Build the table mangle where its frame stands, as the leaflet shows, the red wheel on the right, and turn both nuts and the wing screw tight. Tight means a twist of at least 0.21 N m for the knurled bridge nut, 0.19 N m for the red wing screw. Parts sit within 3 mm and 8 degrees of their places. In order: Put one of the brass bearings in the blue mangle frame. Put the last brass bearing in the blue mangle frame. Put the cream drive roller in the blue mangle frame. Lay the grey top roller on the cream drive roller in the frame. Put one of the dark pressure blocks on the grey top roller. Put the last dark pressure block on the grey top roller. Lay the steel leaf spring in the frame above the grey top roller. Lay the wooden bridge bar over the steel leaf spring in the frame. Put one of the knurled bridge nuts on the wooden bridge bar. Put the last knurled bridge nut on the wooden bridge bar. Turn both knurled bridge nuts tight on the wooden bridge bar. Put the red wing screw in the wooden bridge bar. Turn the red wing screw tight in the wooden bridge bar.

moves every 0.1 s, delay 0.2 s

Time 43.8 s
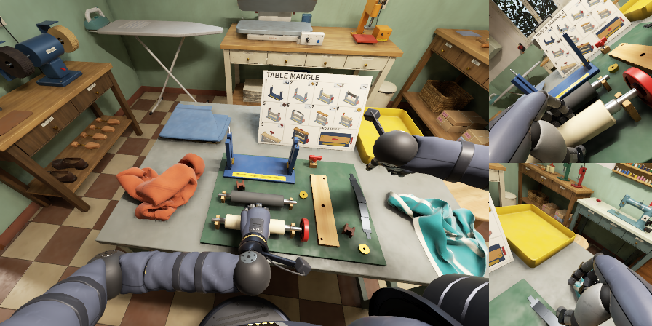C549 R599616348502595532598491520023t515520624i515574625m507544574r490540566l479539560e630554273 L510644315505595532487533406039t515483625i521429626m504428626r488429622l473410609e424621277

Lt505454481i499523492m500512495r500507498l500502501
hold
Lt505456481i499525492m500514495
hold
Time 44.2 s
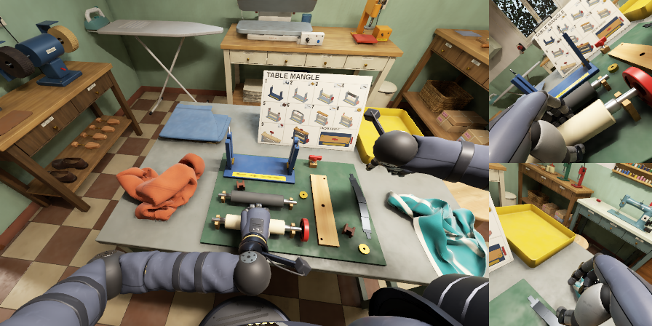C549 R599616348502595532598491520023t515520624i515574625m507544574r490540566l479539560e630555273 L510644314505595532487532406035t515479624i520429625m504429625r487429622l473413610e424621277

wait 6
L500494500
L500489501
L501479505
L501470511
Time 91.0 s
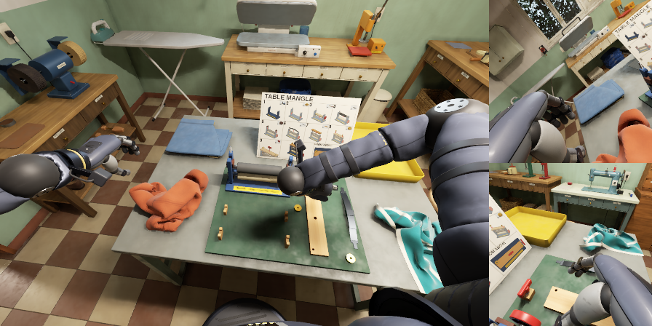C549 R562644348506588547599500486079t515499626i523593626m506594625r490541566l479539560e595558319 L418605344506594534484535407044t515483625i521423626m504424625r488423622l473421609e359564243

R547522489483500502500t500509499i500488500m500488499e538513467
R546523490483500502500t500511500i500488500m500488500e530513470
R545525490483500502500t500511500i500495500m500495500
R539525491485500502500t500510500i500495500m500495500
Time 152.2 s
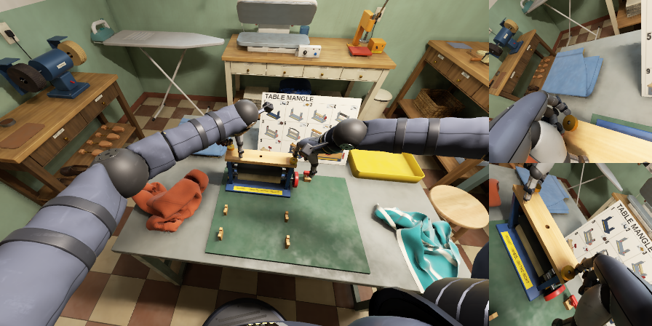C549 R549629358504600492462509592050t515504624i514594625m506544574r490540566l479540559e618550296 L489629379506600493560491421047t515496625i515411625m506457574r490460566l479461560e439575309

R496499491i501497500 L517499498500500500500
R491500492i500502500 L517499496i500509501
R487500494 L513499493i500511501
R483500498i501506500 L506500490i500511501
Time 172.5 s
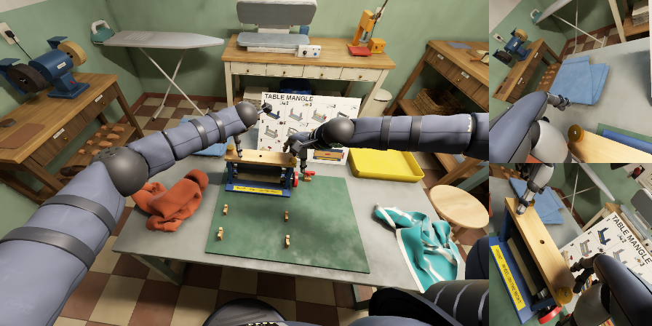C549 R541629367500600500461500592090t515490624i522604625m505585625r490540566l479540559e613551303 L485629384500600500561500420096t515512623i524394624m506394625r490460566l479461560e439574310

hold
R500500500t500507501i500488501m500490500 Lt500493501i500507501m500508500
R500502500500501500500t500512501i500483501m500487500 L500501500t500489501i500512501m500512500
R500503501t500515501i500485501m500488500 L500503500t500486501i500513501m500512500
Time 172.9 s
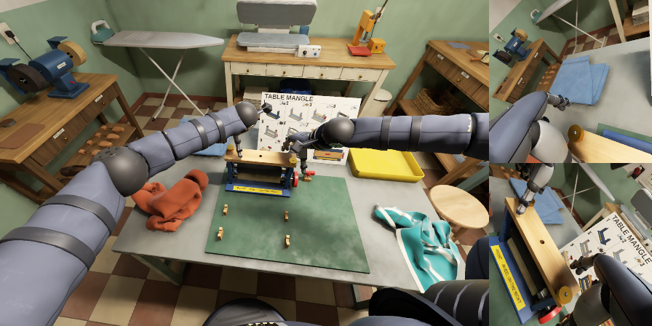C549 R541629367500600500461500592096t515488623i524606624m506605625r490540566l479540559e613551303 L485629384500600500561500420096t515512623i524395624m506394625r490460566l479461560e439574310

R500503501t500513500i500487500m500488500 L500504500t500487500i500511500m500512500
R500503500t500513500i500487500m500488500 Lt500487500i500511500m500512500
Rt500513500i500488500m500488500 Lt500486500i500510500m500512500
Rt500513500i500495500m500489500 Lt500487500i500511500m500512500
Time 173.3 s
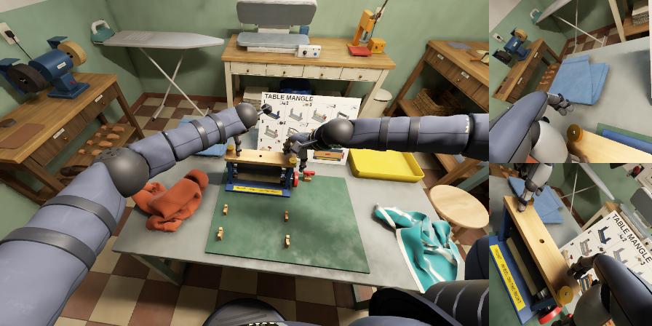C549 R541630367500600500462500593067t515504624i524586625m506588625r490540566l479540559e613552303 L485630384500600500561500420071t515496624i524410626m506409625r490460566l479461560e440575310

Rt500505500i500495500m500495500 Lt500488500i500511500m500512500
Rt500503500i500497500m500495500 Lt500490500i500512500m500512500
Rt500503500m500498500 L500501500t500501500i500502500m500501500
Rt500505500i500498500m500497500 Lt501492499i499506499m500505499r500500498l500500499
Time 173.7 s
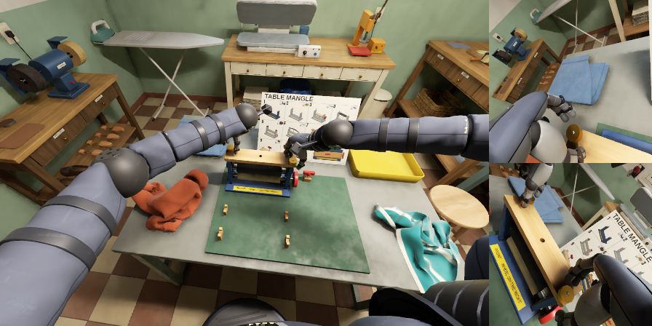C549 R541630367500600500462500593045t515516624i524576625m506576625r490540566l479540559e613552303 L485630384500600500561500420042t515481624i524424626m506424626r490460566l479461560e440575310

Rt500501500i500499500m500499500 Lt500497500i500504500m500504500r499500500l500500499
Rt500505500i500497500m500497500 Lr499500500l500501500
Rt500499500i500501500m500501500 Lt500498500i500502500m500502500r500500501l501500500
Lt501486497i499507498m500507498r500500498l500500498
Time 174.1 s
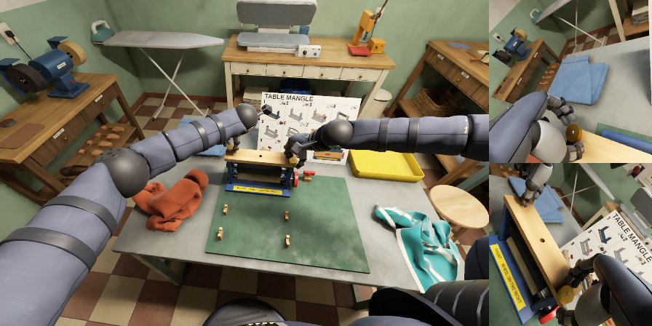C549 R541630367500600500462500593039t515519624i524574625m506574625r490540566l479540559e613552303 L485630384500600500561500420030t515475624i524431625m506430625r490460565l479461559e440575310

Rt500498500 Lt500498500i500504500m500504500r501500500l501500500
Lt500499500i500504500m500504500l500500501
Lt500499500i500499500m500501500r500500501l500500501
Lt501487497i499503499m500505498r500500499l500499499
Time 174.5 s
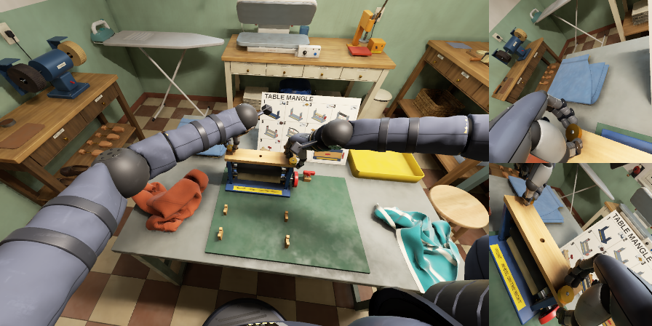C549 R541630367500600500462500593040t515519624i524574625m506574625r490540566l479540559e613552303 L485630384500600500561500420023t515473624i524435625m506434625r490460565l479461559e440575310

Lt502477493i499508497m499509496r500500497l501500497
Lt502474491i499510497m499511495l501500497
L499500500t503474491i499512497m499513495r500500497l501500497
Lr500500497
Rt500504500i500497500m500497500 L499500500500501500500l500500498
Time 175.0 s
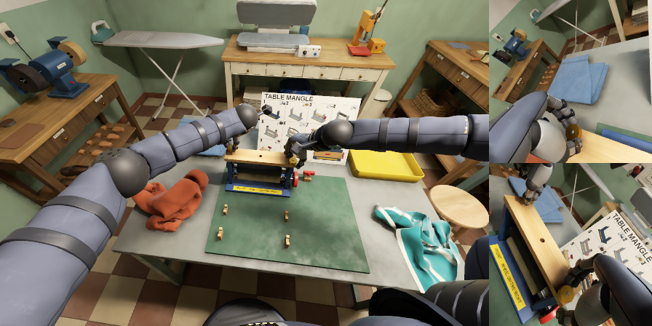C549 R541630367500600500462500593040t515519624i524575625m506575625r490540566l479540559e613552303 L485630384500600500561500420019t515470624i524437625m505435625r491460563l479461556e440575310

Rt500505500i500495500m500495500 L499500500500509500500i498510496r500500497l500500498
R499500500t500508500i500492500m500492500 L499500500500519500500t502475490l500500498
Rt500512500i500488500m500488500 L499500500500523500500r499500497l500499498
Rt500511500i500488500m500489500 L499500500500524500500
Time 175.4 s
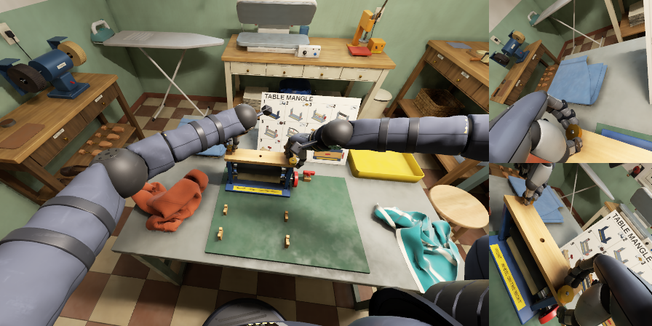C549 R541630367500600500462500593033t515523624i524571625m506571625r490540566l479540559e613552303 L485630384500600500552500415018t517470624i524438625m505436625r491460560l479461554e435575310

Rt500502499i500499499m500499499 L499500501500524500500e477497497
R500501500499501500500t501511496i499497498m500496497r500501498l500500499 L500499501500524500500t496476491i498511497r500499499l500499499
R500501500499509500500t502521492i498492496m499492495r500500497l500500497 L500499501500525500500
R500500501500519500500t503525491i498489496m499489495 L500500501500525499500t493476491m501510496l500499499
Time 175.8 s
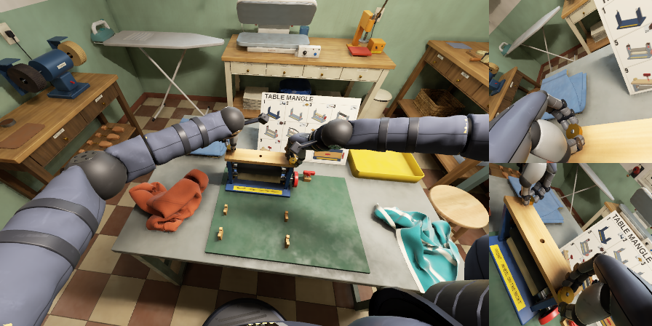C549 R541630367500600500462500593022t515528625i524565626m506565626r490540566l479540559e613552304 L485630384500600500519500402017t521469624i523437625m505437624r490460558l478460552e426575309

R500500501501523500500r500500497 L500500501500525499500i499512496r500499499l500499499
R500499501501524500500t505524491i498487496m500488495r500500497l501501498 L500500501500525500500
R501499502500525500500m500488496l501501498 L500500501500524500500t492476491r500498499e490498498
R501499502500525500500t509524492r500500497l501501498 L500500501500524499500
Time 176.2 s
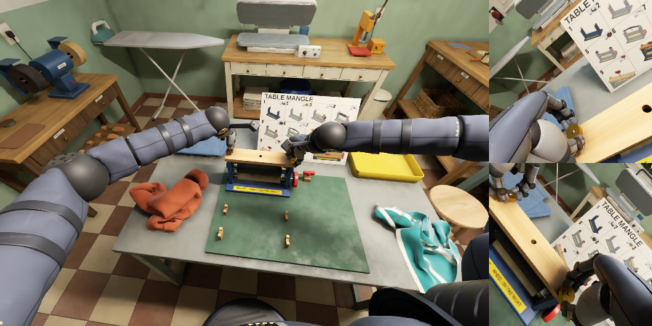C549 R541631367500600500493500600018t511531623i525564624m506564624r490540562l479540556e610554307 L485630384499600500477500403017t521469624i523437625m506438625r490459556l478458551e419575307

R500499501500524499500t510524491m500490496l500500498 L500500500500525499500t490476490m500509496
R499500500500524499500 L500500501500524500500
R499500500500524500500t511525491r500501497l500500498 L500499501501516500500t488476490i499511496
R500500501499525500500e481500515
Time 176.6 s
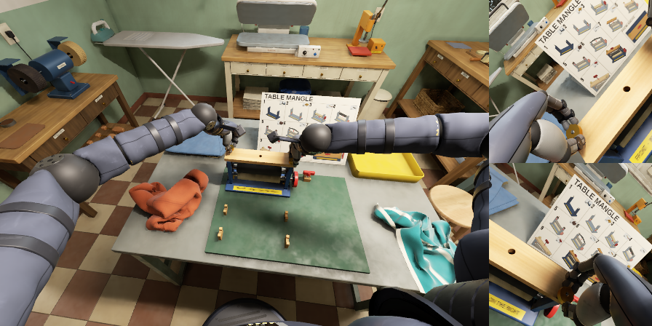C549 R541630367500600500526500597016t509531623i525562624m506562624r490540559l479541553e604555312 L485630384500600500449500414016t522469624i523437625m506438624r490457556l478458551e416575307

R500500501499525500500t514524491i497489497l500501498 L500499501500502499500t486476490
R499500501500524500500
R499499501500524500500t516524491i496488496r500502499l500501499
R499499501499524500500
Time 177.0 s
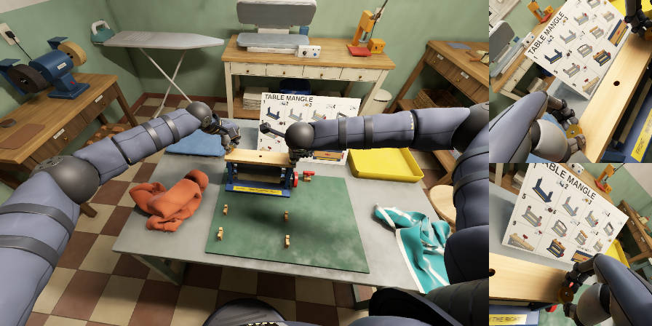C549 R541631367500600500559500581015t508532623i525563625m506560624r490541557l478541551e596556318 L485631384500600500441500419016t522468624i523437625m505438624r490457556l478458551e416576306

R499500502499516499500t518524491m499493497 Lt486477490i499510497
Ri497486495m500496499
R497499503
hold
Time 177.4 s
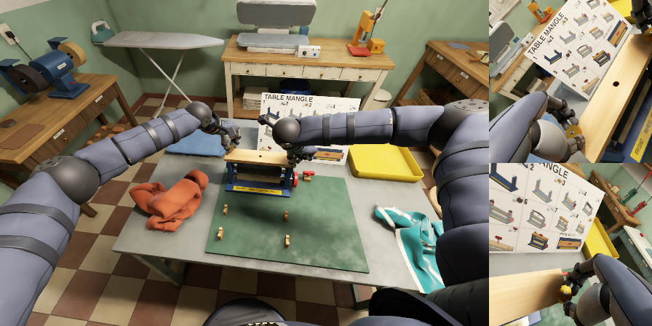C549 R541631367500600500578500562012t509533623i523563625m506557622r490543556l478542551e591558321 L485631384500600500441501419016t521468624i524439624m505437625r490457556l478458551e416576307

R497499504500500501500t514519493i499489496m500499499 Lt492482493i499506498m500509496
R496499505t506507499i500496499m500499500 Lt495493498i499502500m501504499
Rt500499500i500501500m499500500 L498500503499501501500t500501500i500499500m500499500
R495499506t500498500i499502500m500502500 Lt500502500i500498500m500498500
R494499507500499501500t501497500i499503500m500503500 L498500503t499503500i500497500m500496500
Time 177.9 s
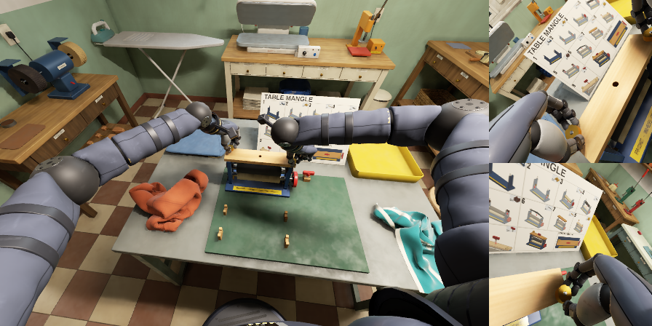C549 R541631367500600500579500562014t508532623i523564625m506557623r490543556l478542551e591558321 L485631385500600500440500420017t522469624i524438625m505436625r490457556l478458551e416576307

R494499505500498501500t503497500i500504500m500504500 L497500503t498503500i500495500m500496500
R495499504500496501500t507490501i500510500m500513501r500500503l500499503 Lt495511500i500488500m501491500r500502503l500500502
Rt510489501i501508500m501516501r500499504 Lt492512500m501492500r500502506l501502505
Rt509489501m501516501r500498507l501498506 Lt492511500i500493501r500502506l501503505
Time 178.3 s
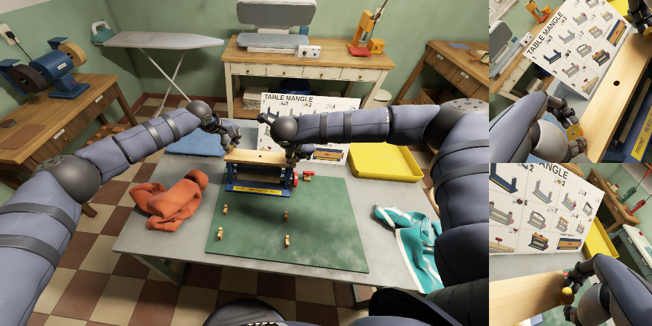C549 R540630368499600500577501564031t510524623i523571625m506568624r490543557l478541552e591558321 L484631385499600500440499420033t520477624i524430625m505429625r490459557l478458552e417576307

Rt504496500m501506501l500499504 Lt496503500r500500503l501502505
Rt501506500i500498500m500498501r500499506l501499505 Lt499499500r500500502l500500503
Ri500496500m500490500 Li499500500r500500502l500500502
R501500499t499505500m500495500 L501500500l500500502
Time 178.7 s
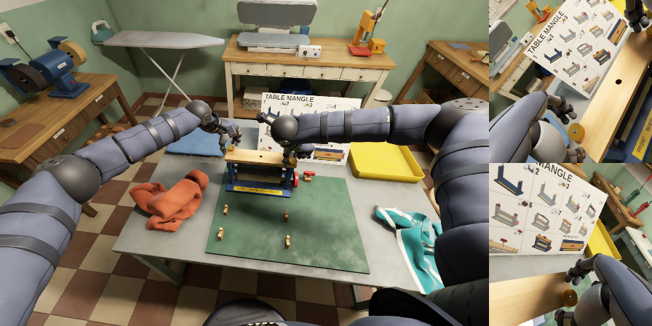C549 R540631368499600500576501565040t516520624i523574625m506576625r490540565l479540558e591557321 L485631385500600500440499420043t515483624i524425626m506425625r490459562l479460558e417576306

R500500500t499503500i500496500m500495500 L500500500r500500502
R499500500t500501500i500499500m500499500 Lr500500502
Rt501509499i500496500m500496499r500500498l500500499
Rt501500500i500500501m500499500r499500500l500500501
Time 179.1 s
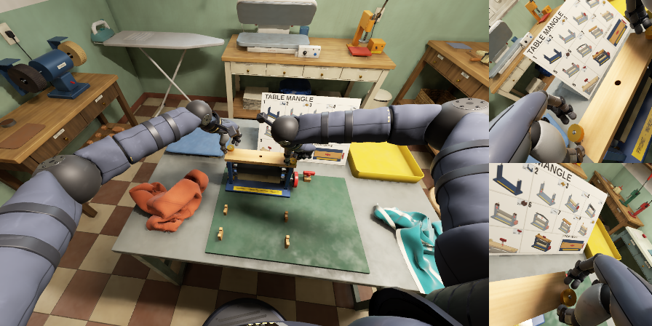C549 R540631368499600500576501565031t515524624i523570625m506570625r490541566l479539559e591557321 L485631385499600499440499420042t515482624i523425625m506425625r490460565l478461559e417576306

Rt501509498i500495499m500495499r500500499l500500499
Rt501512497i499494498m500494498r500500497l500500497 L500500500
Rt501520494i499489497m499490497r500500497l501500497
Rt502523492i499490497m499489496r500500497
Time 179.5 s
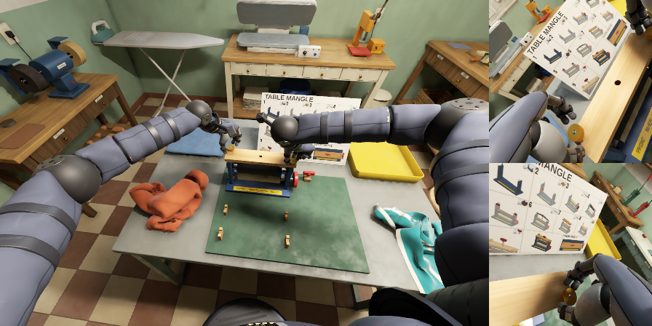C549 R540631368499600500576501565022t516528623i523565624m506566624r490541565l479539558e591557321 L485631385500600500440499420042t515482624i523425625m506425625r490460565l479461559e417576307

Rr500500497l501501498
Rt501522493m500487496l500500498
Ri499494499r500500497l500500498
R502500500500501500500t501522492m500486495r500500497l500500498
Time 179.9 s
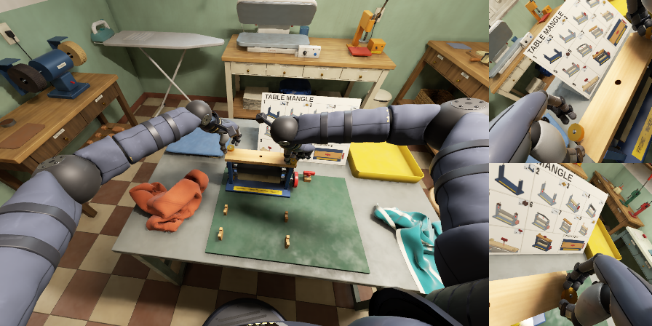C549 R540631368499600500576501565017t516531623i523560623m506566624r490540561l479540555e591558321 L485631385500600499440499420042t515482624i523425625m506425625r490460565l479461559e417576306

R502500500500509500500t501523492i499493499l500501498
R502500500500517499500
R501500500500521499500t501524491i499493497m499484494r500501498l500501498
R501500499500522500500
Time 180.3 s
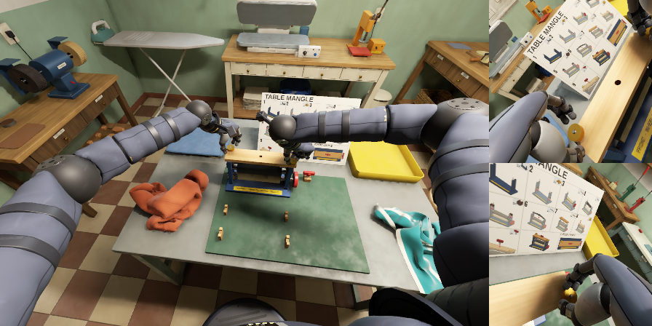C549 R540630368499600500586500551014t517533623i523558624m507566625r490540558l479541552e589558322 L485631385500600499440499420042t515482624i523425625m506425625r490460565l479461559e417576306

R502500498500522500500
R501500497500522500500i499496499m498482493r499501499l500501499e486499506
R501500497499523500500e484490507
R501500496499522500500e483488507 Le499498500
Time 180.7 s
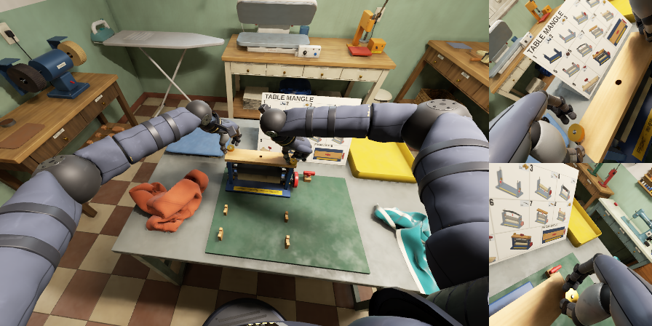C549 R540630369499600501598501521014t514533623i522556623m507567626r490542556l478542551e583559324 L485630385499600499440499420042t515482624i523425625m506425625r490460565l479461559e417575306

R501500496499514500500e490492504
Rt507523491i500498499m499480491r500501500
R501500495500502500500
hold
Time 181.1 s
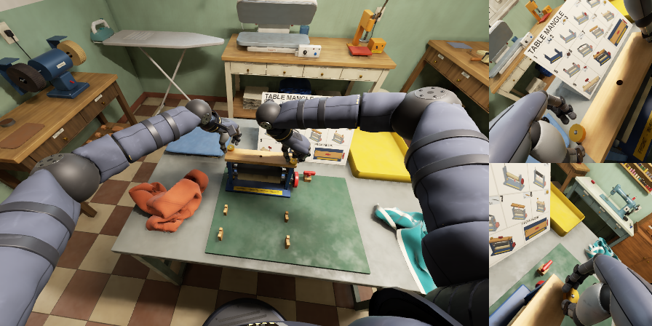C549 R540630369499600501600501505013t512533623i523555623m507567626r490542556l478542551e578555326 L485630385500600499440499420042t515482624i523425625m506425625r490460565l479461559e417575306

hold
Rt508523491i499499500m498479491
hold
L501498498
Rt509523492 L501498497
hold
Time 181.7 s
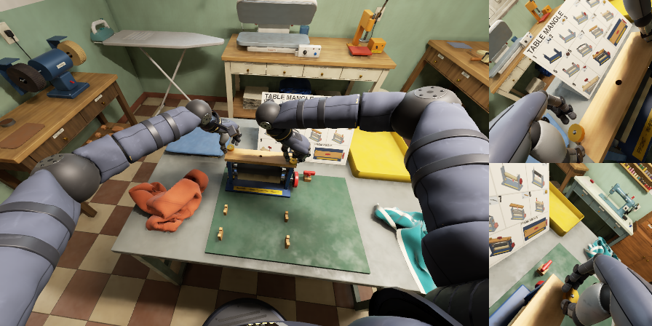C549 R540630368500600501600500505013t513533623i523555623m506567626r490543556l478542551e578555326 L485630385500600499440499420042t515482624i523425625m506425625r490460565l479461559e417575306

hold
hold
R501501495498501500500t505514495m500487495
R502501494t501503499i500499500m500497499 L501498498501500499500t501497500i500502500m500501500
R503501491t500499500i500501500m500501500 L501498497i500501500
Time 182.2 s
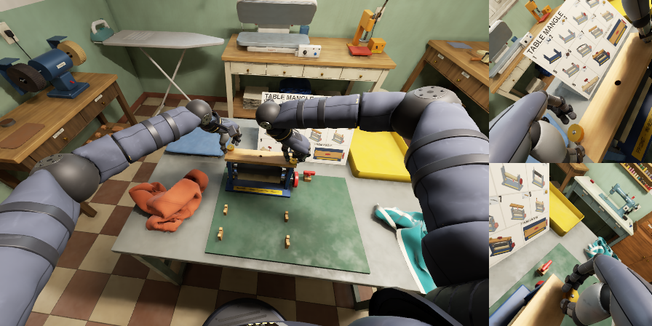C549 R540630368499600501600501505013t514533624i523555623m505567626r490543556l478542551e578555326 L485630384500600499440499420042t515482624i523425625m506425625r490460565l479461559e417575306

R504501489499501499500t500498500i500503500m499502500 L501499497t500499500i501500500m501500500
Rt500497500i500504500m500504500 L501499497t500501500i500498500
Rt500494500i500508501m500505500r500500501l500500501 Lt500497500i500504500m500503500
Rt501488500i501519502m500509499r500500503l500498504 Li500505500m500504500
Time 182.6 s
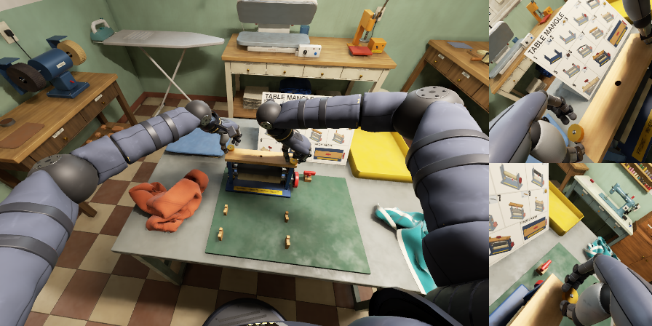C549 R540630367500600501600500504017t513530624i524556623m505569626r490543556l478542551e579555325 L485630384501600500440500420039t515480624i524426625m506426625r490460565l479461559e417575305

Ri500523502m501504499r500499503l501497504 Lt500496500m500504500
Ri498519501r500498507l500499503 Lt500496500i500503500m500504500
Rt501498501i499505501r500499504l501498503 Lt500495499i500503499m500502499
Ri500498501r500500504l501498503 Lt500499500i500501500m500502500
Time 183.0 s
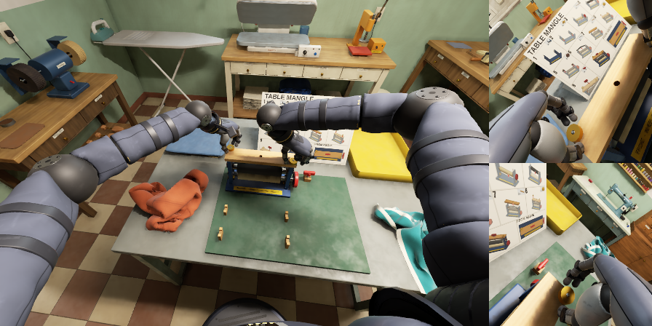C549 R541630366500600500600500504042t514519624i524575625m506576625r490542559l478540554e579556327 L485630384500600500440500420032t515477624i524430625m507429625r490460565l479461559e416575307

Ri501495500r500500502l501499503 Lt500495499i499504499m500503499
R499500500i500497500r500500502 Lt501487497i499507499m500506499r500500497l500500498
R500499499r500500502 Lt501485496i499508498m500507498l501500497
Rr500500502l500500501 Lt502481494i499509497m499508497
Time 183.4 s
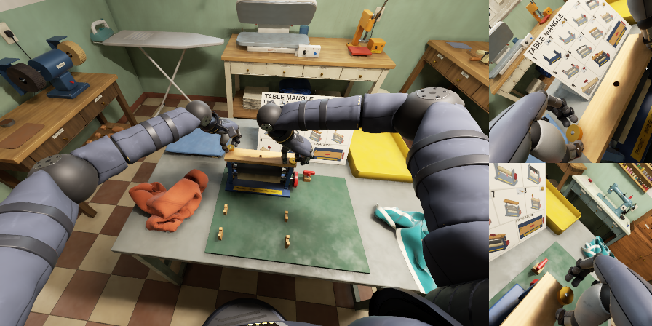C549 R541630366500600499600500504043t515518625i524576625m506576625r490541564l479538557e579556326 L485630384500600500440500420026t516474624i523434625m506433624r490460565l479461559e416575306

Rr500499501l500500501 Lt502479493i499511497m499509497r500500497l501499498
Rl500500501 Lt502477493i499512497m499510497l500500498
Rl500501501 L501499500500501500500t503477492r500500497l500500498
L501499500500509500500t503476492i498512497m500510497r500500497l500500498
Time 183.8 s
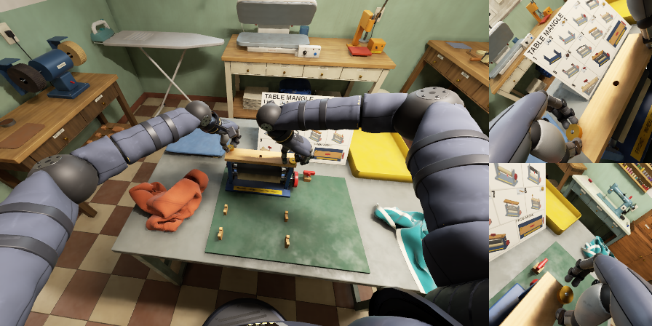C549 R541630366500600499600500504042t515518625i524575625m506576625r490540566l479538559e579556326 L485630384500600500440500420019t515471623i524437625m506436624r490460561l479460556e416575306

L501499500500517500500l500499498
L501500500500521500500r500499497l500499498
L501500500500522500500
L501500499500522500500t499476491i498512496l500499498
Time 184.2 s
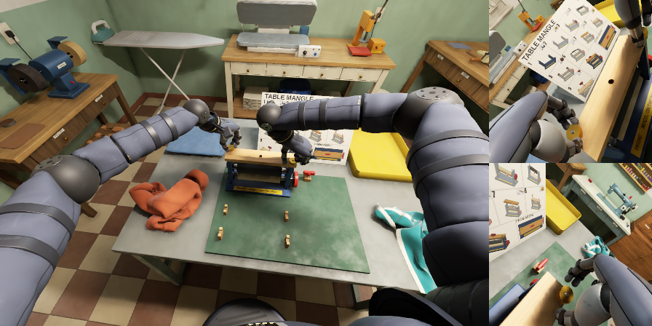C549 R541630366500600499600500504042t515518625i524575625m506576625r490540566l478539559e579556326 L485630384500600500424500434018t518470624i524437625m505437624r491460558l479459553e418576306

R501500499 L501500499500522500500t496477491r499499499
L501500499500522500500
L501500500500521500500
L500499500500513500500t493478492r500498499
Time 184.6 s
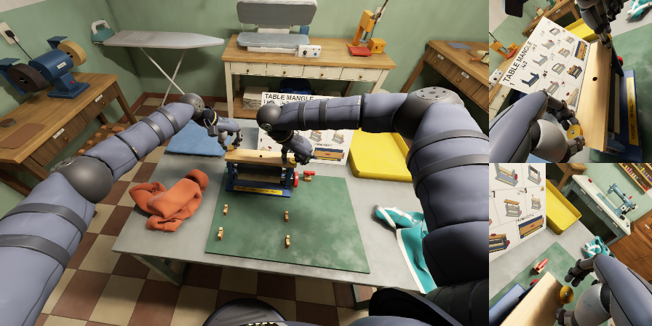C549 R541630366500600499600500504042t515518625i524575625m506576625r490540566l478539559e579556326 L485630384501600500409500459017t521469623i523438625m505437624r490459556l478458551e425577308

hold
R500500500
L500499500t490478491
hold
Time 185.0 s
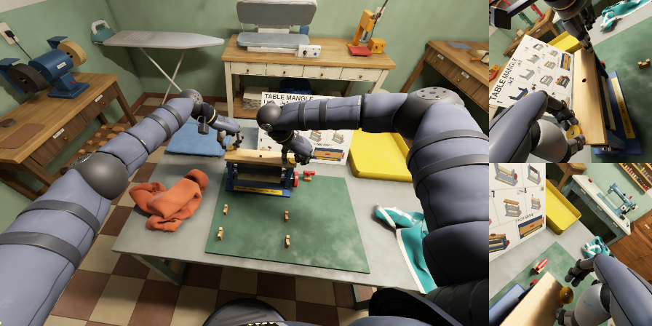C549 R541630366500600499600500504042t515518625i524575625m506576625r490540566l478539559e579556326 L485630384501600500404501473016t522469623i523438625m505438624r490457556l478458551e429577309

Rt500499500i500501500m500501500 Lt492484494i499508497m501506497
R500499500 Lt497494498i500503499m500502499
R500496501e499493500 Lt500501500i500499500m500499500
R501489501500498500500e502488499 Lt500502500i500498500m500498500
R502483502501495500500 L500499500t499500500i500499500m500499500
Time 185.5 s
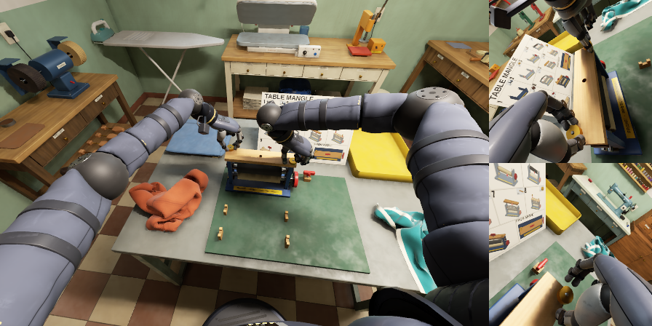C549 R541630366500600499600500504044t515518625i524576625m506577625r490540566l478539559e579555326 L485630384501600500404501473017t523470623i523437625m505438624r490457556l478458551e430576309

R507482504502489501500 L499494500t499500500i500498500m500498500
R513484507503484501500t500502500i500499500 L498488500501500500500t498506500i500493500m500494500r500501501l500501501
R521492509504481501500t500501500m500499500 L493484498501498498500t495512501i500489501m500489501r500501502l500501504
R525500511504479501500m500499500 L484483496501496496500t494506501i501495501m501495501r500502506l500501503
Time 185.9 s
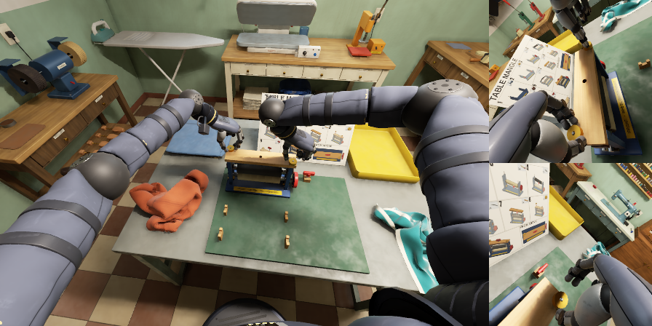C549 R544623368499600502598500519044t515518625i524576625m506577625r490540566l478539559e584550324 L485628384501600500404501473023t522472624i523434625m505434624r490457556l478459551e429576309

R525507512504478502500t500505499i500497500m500497500 L470486492503493493500t495508501i501493501m501492501r500501504l501502506e451505487
R524513512505478502500t500502500m500497500 L459491488504490491500t497502500i501497500m501496500r500502507l500500503
R522516511505478502500t500506499i500497500 L451497485504489489500t498505500i500494499m500494500r500501505l500500503
R520519510504478503500t500501500m500498500 L449499484505488489500t499501500i500499499m500499500r500501504l500500502
